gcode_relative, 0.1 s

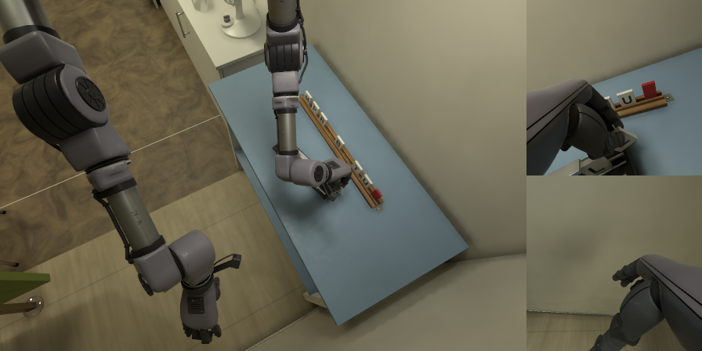R 619 76 210, 0 0 -100, 100 0 0, 96, tips 15 -12 123, 26 105 124, 5 106 125, -16 106 122, -40 102 103. L 266 452 87, 15 23 -96, 63 -77 -8, 2, tips 15 -37 124, 21 -54 125, 5 -53 124, -12 -41 58, -27 -38 53. Base. Camera 571 204 939, -38 -1 -93, 1 100 -1

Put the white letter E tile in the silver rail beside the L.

T2 G91 G1 X0.4 Y-2.9 Z-3.5 A-0.1 B0.2 C0.1 S0.0
T2 M100 (ring) -0.1 -0.8 -1.2
